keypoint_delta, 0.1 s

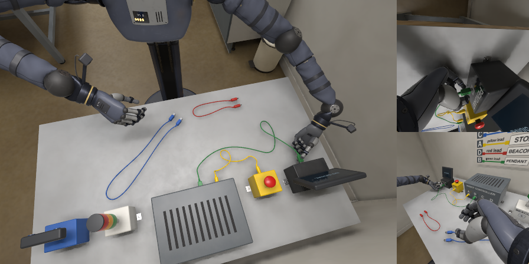R -186 593 338, 55 72 42, 61 0 -79, 26, tips 15 26 124, 21 67 125, 4 68 125, -12 68 122, -28 70 109. L 435 780 217, -57 5 -82, -3 -100 -3, 9, tips 15 -30 124, 16 -63 126, 7 -45 64, -10 -42 57, -22 -42 52. Base. Camera 826, 2 92 38, 100 -2 0

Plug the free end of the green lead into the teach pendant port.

R500500500503500497497500504t500499500i500500501m500500500l500499500 L500500500500496500500505500t500501500i499498500m500502505r500502506l501502506 B500500500
